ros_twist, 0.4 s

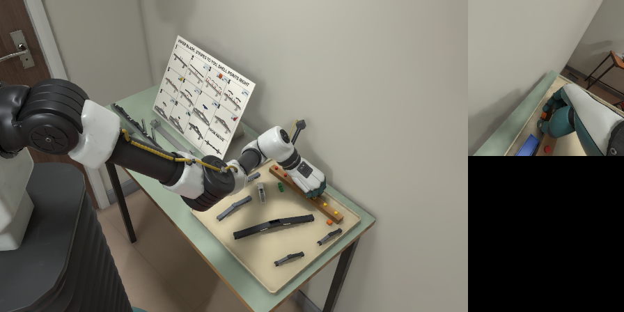R 253 -747 20, 22 -22 -95, -71 -70 0, 10, tips 15 29 125, 16 64 126, 6 43 74, -10 40 66, -21 39 59. Base. Camera -535 -428 916, 73 -7 -68, -10 -100 0

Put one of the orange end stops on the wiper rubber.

twist: {linear: {x: -0.001, y: -0.001, z: 0.000}, angular: {x: 0.00, y: 0.00, z: 0.00}}
gripper: {position: 0.001}
thumb: {thumb_x: 0.000, thumb_y: 0.018, thumb_z: 0.000}
index: {index_x: 0.000, index_y: -0.016, index_z: 0.000}
middle: {middle_x: 0.000, middle_y: 0.000, middle_z: 0.000}
ring: {ring_x: 0.000, ring_y: 0.000, ring_z: 0.000}
little: {little_x: 0.000, little_y: 0.000, little_z: 0.000}
cmd_vel: {linear: {x: 0.000, y: 0.000}, angular: {z: 0.000}}
